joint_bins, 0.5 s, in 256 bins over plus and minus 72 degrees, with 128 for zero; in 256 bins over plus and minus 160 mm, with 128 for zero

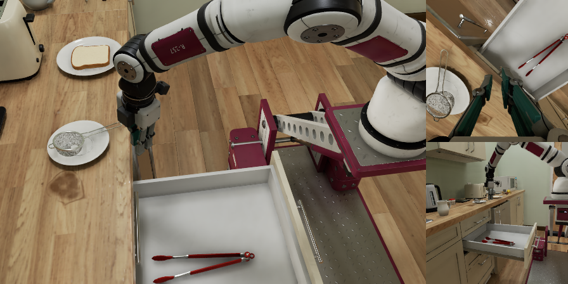R joints 66 51 -44 91 -139 -47 103, 164 -598 359, -8 -11 -99, 73 67 -13, 17. Torso joints 475. Camera 809 -530 1055, -66 11 -74, 15 99 1

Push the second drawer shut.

90 120 125 171 125 163 124 20 128
